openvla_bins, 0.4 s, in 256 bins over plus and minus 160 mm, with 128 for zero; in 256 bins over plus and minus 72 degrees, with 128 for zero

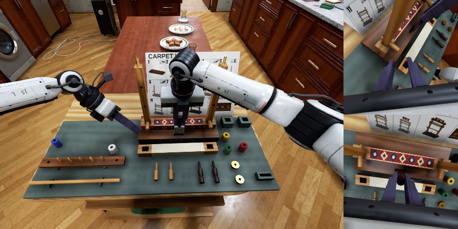R 30 25 607, 0 57 82, 100 -3 3, 19. L -140 52 605, 56 54 63, 63 22 -75, 34. Base. Head 0 49. Camera 613, 0 -66 -75

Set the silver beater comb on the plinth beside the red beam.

127 128 128 127 128 128 16 129 148 113 154 149 170 73 128 128 128 128 128
